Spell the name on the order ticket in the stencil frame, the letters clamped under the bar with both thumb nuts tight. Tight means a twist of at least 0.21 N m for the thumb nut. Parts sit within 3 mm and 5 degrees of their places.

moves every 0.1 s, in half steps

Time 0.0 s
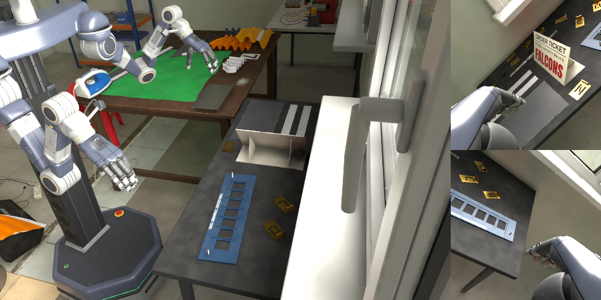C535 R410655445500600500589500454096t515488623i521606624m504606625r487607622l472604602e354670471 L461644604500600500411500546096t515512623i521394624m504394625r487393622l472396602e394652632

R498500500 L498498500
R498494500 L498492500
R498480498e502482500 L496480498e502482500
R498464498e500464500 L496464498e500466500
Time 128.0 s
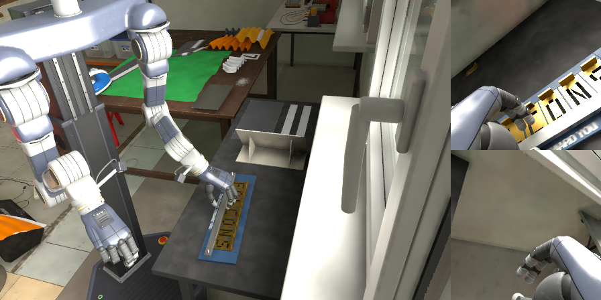C535 R426666386504600497569495428020t515529624i523565625m507565625r490540566l478539560e361663448 L479701463503600499402503521031t515476625i524430626m507430626r490458559l478460554e421660543

L498406500r500501504l501501504
L498392500r500499504l500500503
L496390498r500500502l500500502
L496400500m499501500r500500502l500500502
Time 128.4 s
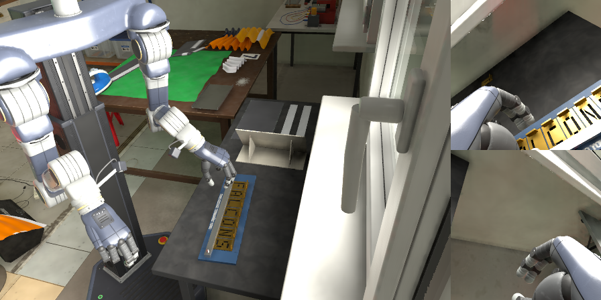C535 R426666386504600497569495428020t515529624i523565625m507565625r490540566l478539560e361663448 L478677463503600498402503521032t515477625i524430626m507429626r490459564l478461558e425662537

L498416502
L498436502r500501501
L498456502r500501501
L498478502
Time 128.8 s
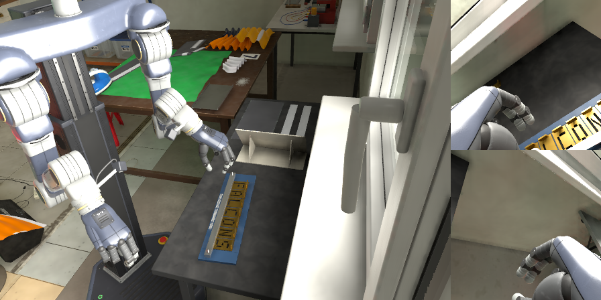C535 R426666385504600497569495428020t515529624i523565625m507565625r490540566l478539560e361663448 L478665463503600498402503521031t515477625i524430626m506430626r490460565l478461559e431663528

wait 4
R498500500
hold
hold
hold
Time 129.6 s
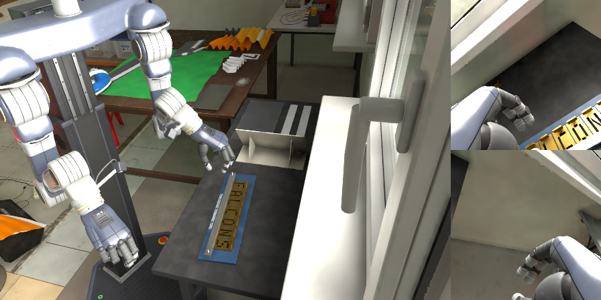C535 R426666385504600497569495428020t515529624i523565625m507565625r490540566l478539560e361663448 L478665463503600499402503521031t515477625i524430626m506430626r490460566l478461559e432663528

B501503503
B503510512
B506521524
B510532536
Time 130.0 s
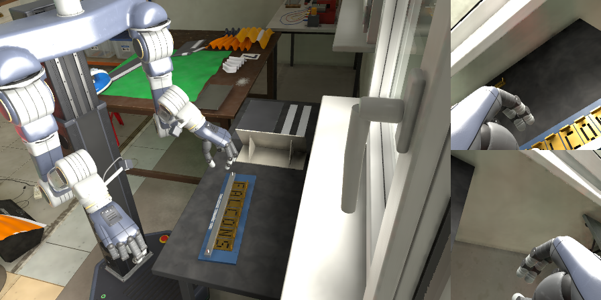C535 R432666389504600498572495430020t515529624i523565625m507565625r490540566l478539560e367663450 L482665468503600499402503518031t515477625i524430626m506430626r490460566l478461559e435663532

R508498508 B512542547
B514550557
B515556564
B516560568
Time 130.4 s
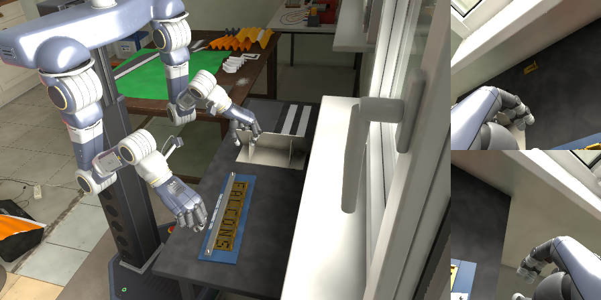C535 R468666413504600498583495444020t515529624i523565625m507565625r490540566l478539560e392663461 L504665500503600499400503501031t515477625i524430626m506430626r490460566l478461559e445663554

B516562570
B516561570
B515559568
B514555563
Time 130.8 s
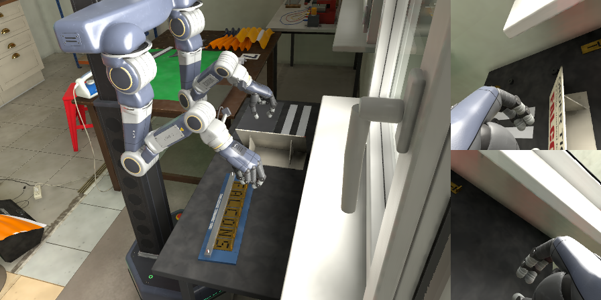C535 R505666450504600499593495463020t515529624i523565625m507565625r490540566l478539560e420663481 L521665543503600500402503479031t515477625i524430626m506430626r490460566l478461559e452663583

B513548555
B512540546
B509531535
B506520523
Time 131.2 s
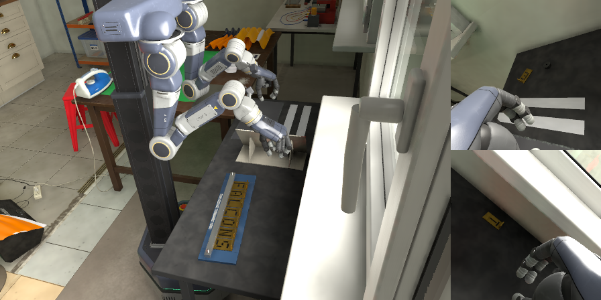C535 R525666481505600499597495477020t515529624i523565625m507565625r490540566l478539560e436663498 L528665574503600500406503465031t515477625i524430626m506430626r490460566l478461559e453663603

R496500494 B503509511
hold
hold
hold
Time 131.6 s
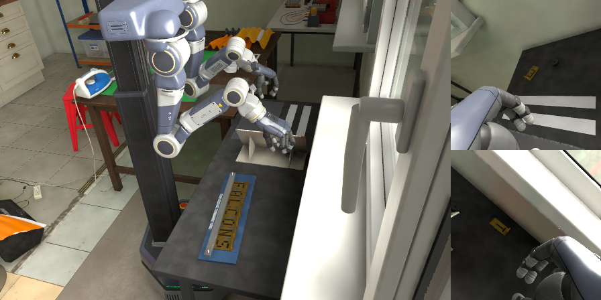C535 R527666483505600500597495478020t515529624i523565625m507565625r490540566l478539560e438663500 L528665577503600500407503463031t515477625i524430626m506430626r490460566l478461559e453663606

hold
L500500504
hold
hold
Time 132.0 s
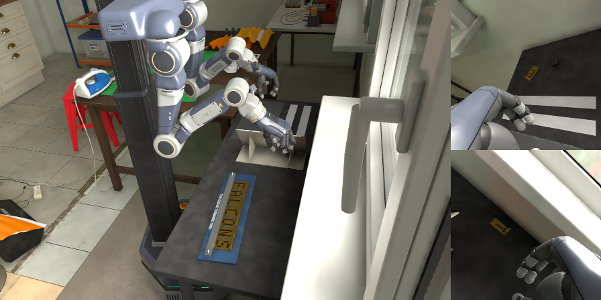C535 R527666484505600499598495478020t515529624i523565625m507565625r490540566l478539560e439663500 L528665578503600500407503463031t515477625i524430626m506430626r490460566l478461559e454663606

hold
R502488518502500500500t500492500i500507500m500507500 L516512500500504500500t500505500i500494500m500494500
R508480544502500498500t500490500i500509500m500509500 L538530502500508500500
R522482576502504496500i500508500 L566550504500514500500
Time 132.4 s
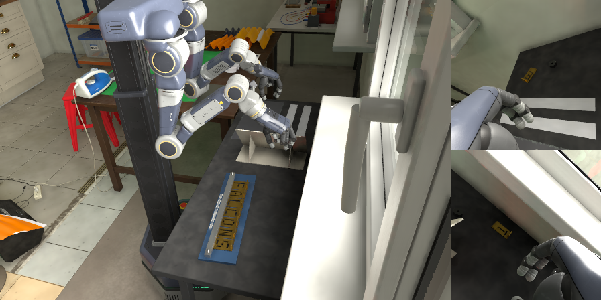C535 R528664488505600500597495478031t515523624i523570625m507570625r490540566l478539560e440663499 L532668577503600500406503466039t515480625i524426626m506426626r490460566l478461559e454663605

R535490602500506494500 L588564501500518500500
R543504614498510490500 L606560501500520500500
R547520616496512488500 L616544501500522500500
R551532612494510488500 L620522499498524500500
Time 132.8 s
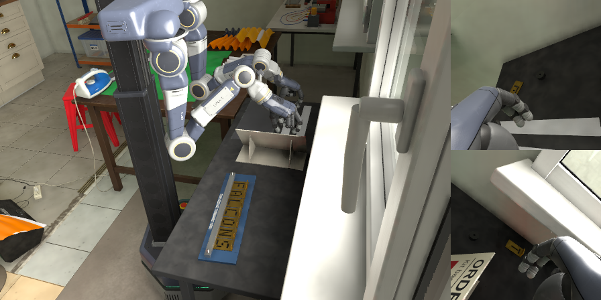C535 R538665512512599498595488472039t515519624i523574625m507574625r490540566l478539560e448664496 L555681577501600501402501481042t515482625i524424626m506424626r490460566l478461559e463663602

R555540606494510488500 L622504499498522498500
R561552594496508490500 L626496499500522498500
R565566580496506492500 L626500499500524500500
R570580558498502494500 L616528499500522500500
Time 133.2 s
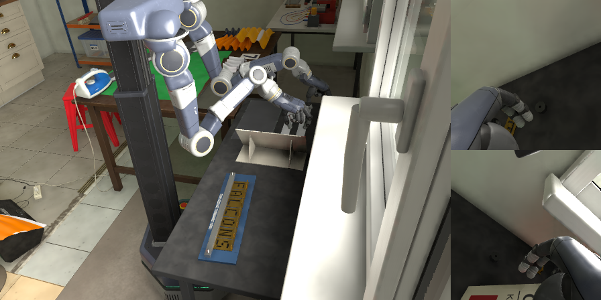C535 R552677533518598492592480467039t515519624i523574625m507574625r490540566l478539560e462663499 L582682577500600500400500499042t515482625i524424626m506424626r490460566l478461559e486658599

R578586531 L602558499500522498500
R586582497504496500500 L580572499500520498500
R592572469506494502500 L560570500500516498500
R588554453506492506500 L536558502500512496500
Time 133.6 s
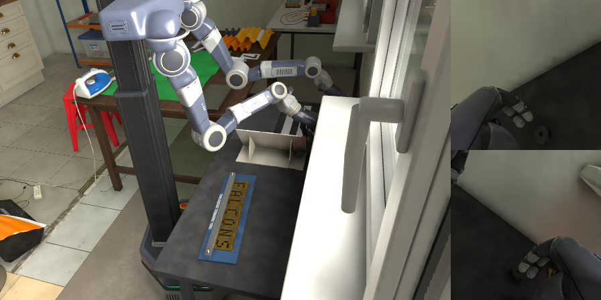C535 R571695535519598493593480469039t515519624i523574625m507574625r490540566l478539560e472660502 L601697577499600500401499513042t515482625i524424626m506424626r490460566l478461559e500651598

R576538452506490510500 L518542502500508496500
R552530460506492510500 L504520500
R528524474504496506500
R510512486
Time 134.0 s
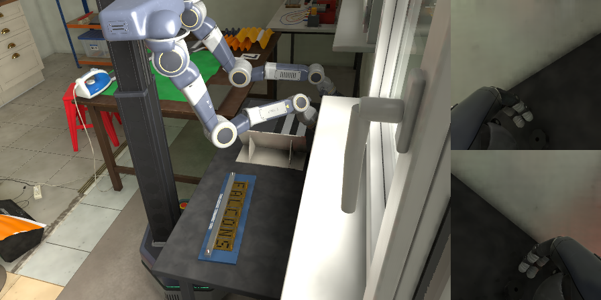C535 R584703527512599497596488474039t515519624i523574625m507574625r490540566l478539560e480657501 L604703577500600500401500517042t515482625i524424626m506424626r490460566l478461559e501650599

R500502494 L498498500
R498500496
R500500498500500500500
hold
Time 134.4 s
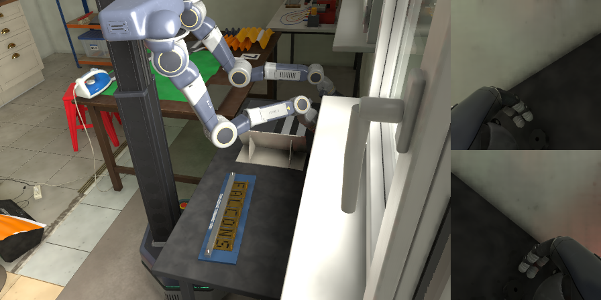C535 R584703526512599497596488474039t515519624i523574625m507574625r490540566l478539560e480657501 L604703577500600500401500517042t515482625i524424626m506424626r490460566l478461559e501650599

L498500498
R498498500 L498502498
R498500502 L496506496
R498506502 L496512496
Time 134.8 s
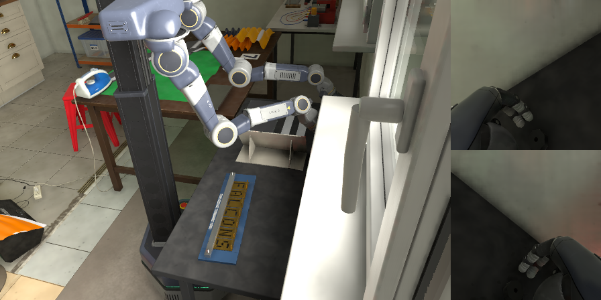C535 R584703527512599497596488474039t515519624i523574625m507574625r490540566l478539560e481657501 L604703577501600500401501517042t515482625i524424626m506424626r490460566l478461559e501650599

R498512500 L496516498
R498514500 L498514500500500500500
R498514500 L498514500
R498512500 L498510500
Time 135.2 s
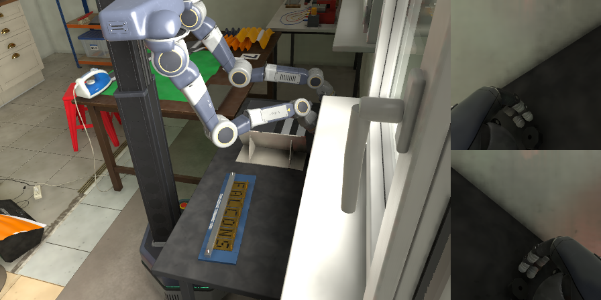C535 R584707527512599497596488474039t515519624i523574625m507574625r490540566l478539560e481657501 L604707577500600500401500517042t515482625i524424626m506424626r490460566l478461559e502650598

R498508500 L496508500
hold
hold
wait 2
Rt500504500i500496500m500496500 Lt500493500i500505500m500505500
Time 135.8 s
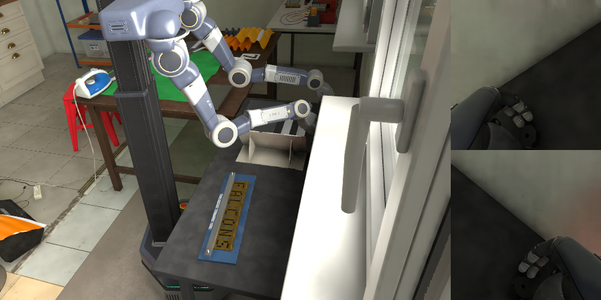C535 R584708527512599497596488474039t515519624i523574625m507574625r490540566l478539560e481657501 L603708577500600500401500517042t515482625i524424626m506424626r490460566l478461559e501650598

Ri500495500m500495500 Li500506500m500506500
Rt500504500i500495500 Lt500493500i500506500m500506500
Rt500503500i500495500m500495500 Lt500494500i500506500m500506500
Rt500503500i500495500m500495500 Lt500495500i500506500m500506500
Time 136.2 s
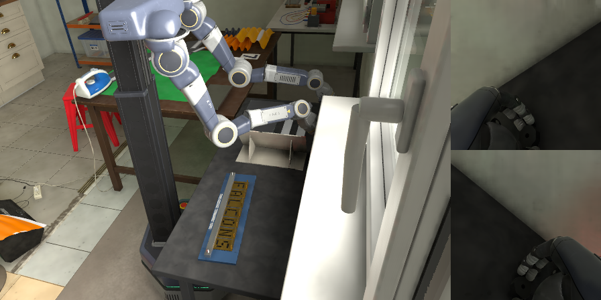C535 R584708527512599497596488474029t515524624i523568625m507568625r490540566l478539560e481657501 L603708577500600500401500517027t515474625i524431626m506432626r490460566l478461559e501650598

Ri500495500m500495500 Lt500495500i500506500m500506500
Rt500503500i500495500m500495500 Lt500500499i500506499m500501499
Rt500499500i500495500m500495500 Lt500496499i500502500m500503499
Rt500501500i500499500m500499500 Lt501491498i499503499m500504498r500500499l500500499
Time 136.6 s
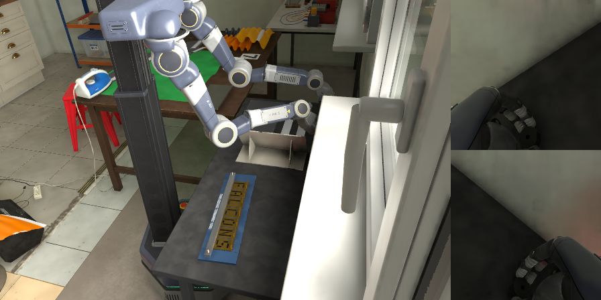C535 R584708527512599497596488474023t515525624i524563626m507563626r490540566l478539560e481657501 L603708577500600500401500517023t515473625i524436626m506434626r490460566l478461559e501650598

Rt500506499i500498499m499499499r500500499l501501499 Lt501489497r500500497l501500497
Rt501512497i499497498m499498498r500500497l501500497 Lm500504498
Rm500496498l501501497 Li499505499m500505499r500500497
Rt501511498i499494498m500495498r500500497 Lt501491498m500506498r500500497l500500498
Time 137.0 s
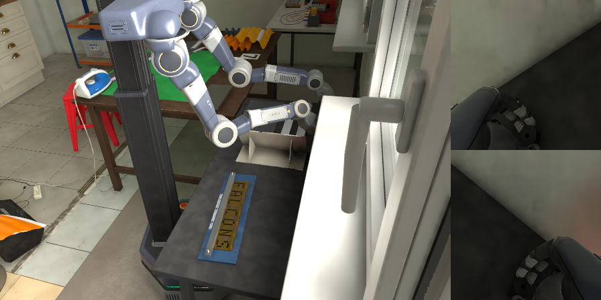C535 R584708527512599497596488474021t515527624i523563625m506563625r490540563l479539557e481657501 L603708577500600500401500517021t515471624i524435626m506434626r490460562l479461556e501650598

Rr500500497l501500497 Ll500500498
R498494500l500500498 L498494500r500500497l500499498
R496478500r500500497l500500498 L498478500
R488460506r500500497l500500498 L494458500r500499497l500499498
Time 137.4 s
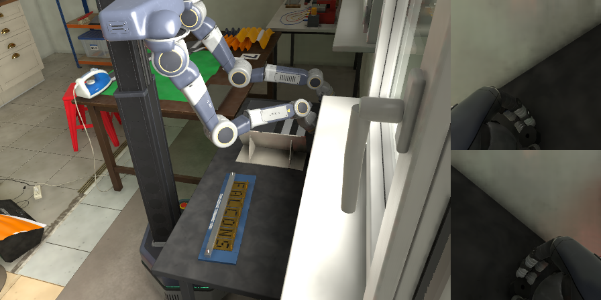C535 R584706527512599497596488474021t515527624i524563625m506563625r490540560l479540555e480657501 L603707577500600500401500517021t515471624i524436626m506435626r490460559l479460554e501650598

R464452526498500496500l500501498 L482430502500494500500
R434450546496500494500r500501498l500501498 L466408506500488500500
R414444549498494498500 L446400508500484500500t500490498r499499499l500499499
R404438539498488504500 L430404512500482502500t500489497i499505498l500499499
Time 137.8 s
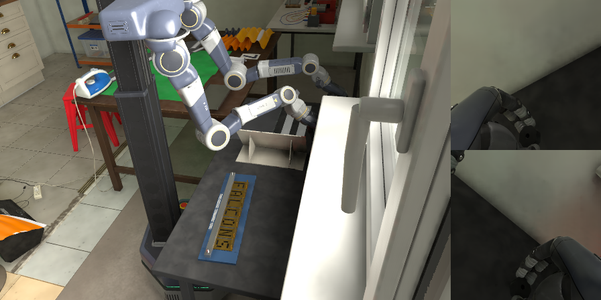C535 R572694535515599496596485476021t515527624i524563625m506563625r491541558l479541552e472660501 L597688578501600500400501509021t515471624i524436626m506435626r490459557l478459552e495653599

R402434515498484506500r499501499l500501499 L412418515500480502500t500488497i499506498m500506498l500499499
R404428491500480506500 L404434517500480502500t501487497r500499499
R412420469502480506500 L414438515502482502500l500500499
R422416457502482504500r500501499 L434438510502484502500r500499499
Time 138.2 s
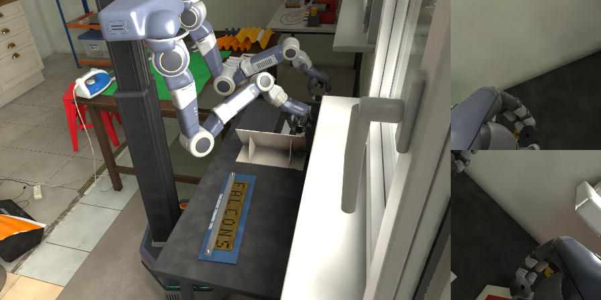C535 R551678534512599498599488489021t515527624i524563625m506562625r490542557l478542551e459663498 L578672582501600500400501494021t515471624i524436625m506435626r490458556l478458551e485658599

R436422454502488502500 L456450506500488502500t501488497
R448434460502492500500 L472466506500494502500
R462452472 L486482504
R474468482
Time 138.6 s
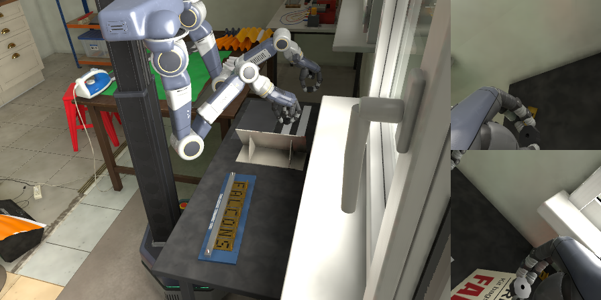C535 R539664526512599500599488496021t515527624i524563625m506562625r490542556l478542551e452663496 L571664583501600500401501489021t515471624i524436625m506435626r490457556l478458551e484659599

R486482490
hold
hold
hold
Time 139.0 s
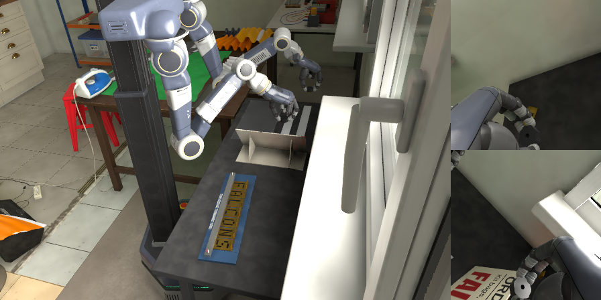C535 R537662525512599500599488495021t515527624i524563625m506562625r490542556l478542551e453663497 L571664583500600500401500489021t515471624i524436625m506435626r490457556l478458551e485659599

B498498499
B493492495
B485484490
R494498494500500498500 B477476486
